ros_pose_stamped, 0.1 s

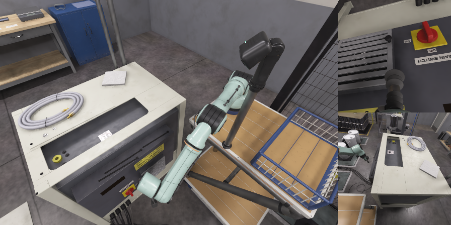R 265 651 853, 37 -5 -93, 1 100 -5, 40. Camera -43 747 1745, 51 -44 -74, -66 -75 0
pose: {position: {x: 0.2647, y: 0.6508, z: 0.8535}, orientation: {x: -0.001, y: 0.981, z: -0.026, w: 0.190}}
gripper: {position: 0.0400}

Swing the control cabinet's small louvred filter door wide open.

pose: {position: {x: 0.2586, y: 0.6533, z: 0.8123}, orientation: {x: 0.000, y: 0.975, z: -0.021, w: 0.223}}
